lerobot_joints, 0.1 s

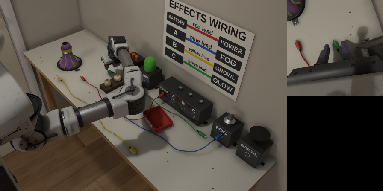R joints 22 90 -88 89 -81 63 -17, 776 327 50, 7 50 -87, 99 -13 0, 34. Torso joints 505. Base. Camera 130 -705 923, 48 57 -67, 76 -65 -1
{"j1.pos": 21.8, "j2.pos": 90.2, "j3.pos": -87.6, "j4.pos": 88.8, "j5.pos": -81.3, "j6.pos": 63.4, "j7.pos": -17.1, "grip.pos": 31, "t1.pos": 505.1, "forward.pos": 0.0, "left.pos": 0.0, "turn_left.pos": 0.0}

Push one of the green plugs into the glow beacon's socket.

{"j1.pos": 21.8, "j2.pos": 90.3, "j3.pos": -87.6, "j4.pos": 88.7, "j5.pos": -81.3, "j6.pos": 63.5, "j7.pos": -17.2, "grip.pos": 31, "t1.pos": 505.1, "forward.pos": 0.0, "left.pos": 0.0, "turn_left.pos": 0.0}
